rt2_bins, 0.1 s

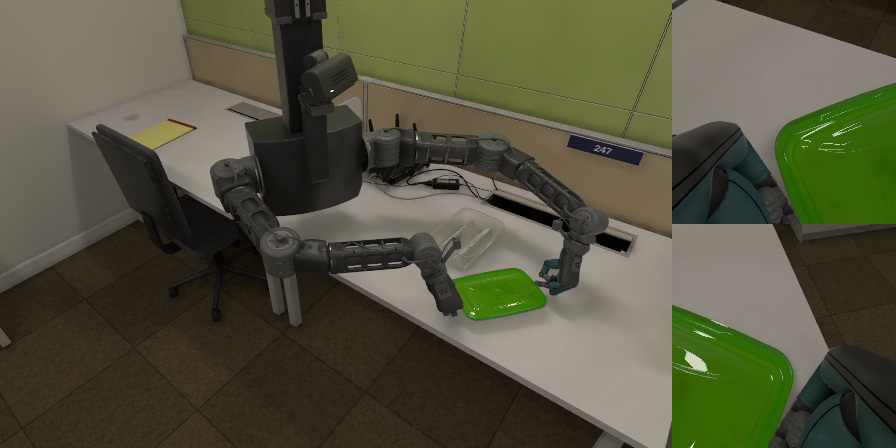R 504 248 36, -35 43 -83, 91 -3 -41, 0, tips 21 44 80, 18 45 123, 6 43 74, -10 41 66. L 538 504 39, -47 -32 -82, -88 21 42, 0, tips 21 -44 80, 19 -40 121, 6 -43 75, -10 -40 66. Base. Camera 1170 -304 955, -75 25 -61, 34 94 -4

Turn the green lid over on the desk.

0 131 128 134 125 108 128 255 128 128 128 128 129 128 128 128 128 128 128 128 131 127 134 125 109 128 255 128 128 128 128 128 128 128 128 128 128 128 128 128 128 128
